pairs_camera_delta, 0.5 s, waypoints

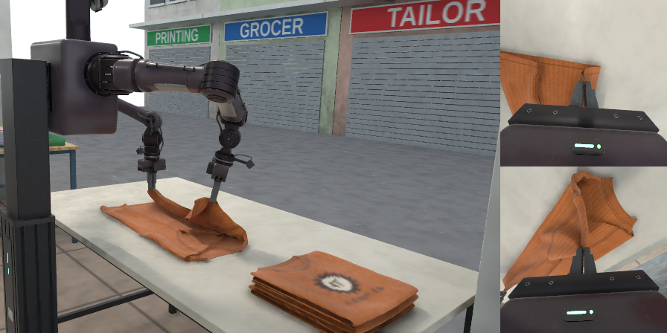R -121 104 1484, -27 95 17, -1 17 -99, 3. L -421 87 1926, -4 98 17, 74 -8 67, 4. Base. Camera 524, 5 -98 -18

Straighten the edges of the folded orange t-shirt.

R: position x=-41 y=+52 z=-26 rotation rx=-0.1 ry=-1.1 rz=+6.0 grip=+2 | L: position x=-19 y=+24 z=-11 grip=+2 | base forward=+0 left=+0 turn_left=+0.0
